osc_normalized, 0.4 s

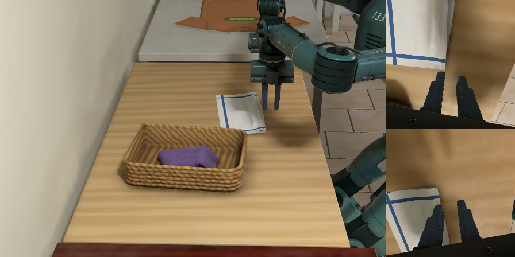R 398 -100 78, 1 -1 -100, -99 -15 -1, 21. L 399 141 79, 0 -2 -100, -100 4 0, 19. Base. Camera 507 1676 758, 6 -90 -44, -100 -6 -2

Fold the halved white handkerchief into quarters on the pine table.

[-0.005, 0.043, 0.015, -0.051, -0.019, 0.337, 0.51, 0.169, -0.018, 0.025, -0.037, 0.009, -0.324, 0.50, 0.000, 0.000, 0.000]
